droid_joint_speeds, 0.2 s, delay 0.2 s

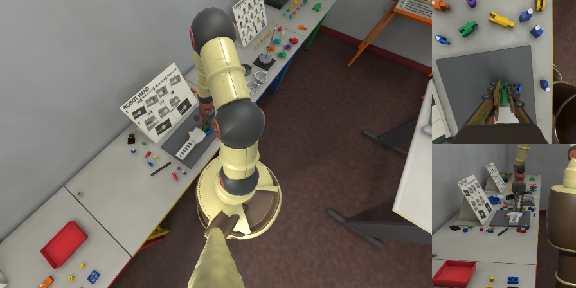R joints 34 20 42 103 1 16 57, 403 -247 49, 0 1 -100, -100 2 0, 16. Torso joints 255. Camera 15 142 973, 26 -31 -91, -77 -64 0

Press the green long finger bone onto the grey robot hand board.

[0.01, 0.01, 0.00, -0.02, 0.00, 0.00, -0.01, 1.00, 0.000]
